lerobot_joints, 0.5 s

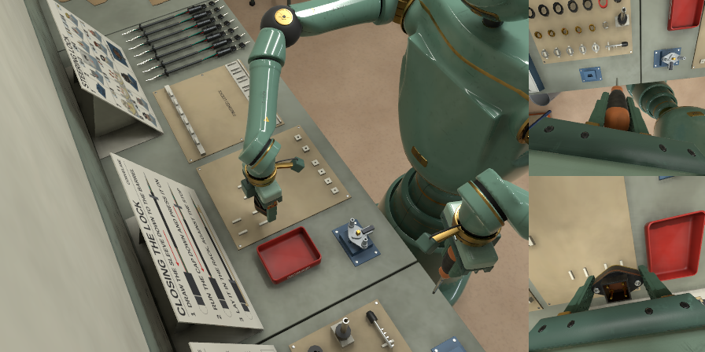R joints 102 13 -115 74 -103 81 -145, 553 -74 882, 1 -1 -100, 0 100 -1, 74. L joints 142 71 -115 129 149 -116 74, 358 308 1082, 0 0 -100, -34 -94 0, 29. Torso joints 304. Base. Camera 793 515 1919, -22 -52 -82, -89 45 -5
{"right_j1.pos": 102.5, "right_j2.pos": 13.0, "right_j3.pos": -114.7, "right_j4.pos": 74.2, "right_j5.pos": -103.1, "right_j6.pos": 80.8, "right_j7.pos": -144.7, "right_grip.pos": 68, "left_j1.pos": 141.6, "left_j2.pos": 71.5, "left_j3.pos": -115.3, "left_j4.pos": 129.1, "left_j5.pos": 148.7, "left_j6.pos": -115.7, "left_j7.pos": 74.0, "left_grip.pos": 26, "t1.pos": 303.6, "forward.pos": 0.0, "left.pos": 0.0, "turn_left.pos": 0.0}

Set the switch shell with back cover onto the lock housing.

{"right_j1.pos": 105.5, "right_j2.pos": 5.5, "right_j3.pos": -111.2, "right_j4.pos": 89.5, "right_j5.pos": -106.9, "right_j6.pos": 83.0, "right_j7.pos": -121.9, "right_grip.pos": 59, "left_j1.pos": 141.7, "left_j2.pos": 71.5, "left_j3.pos": -115.2, "left_j4.pos": 129.2, "left_j5.pos": 148.7, "left_j6.pos": -115.8, "left_j7.pos": 74.1, "left_grip.pos": 0, "t1.pos": 303.4, "forward.pos": 0.0, "left.pos": 0.0, "turn_left.pos": 0.0}
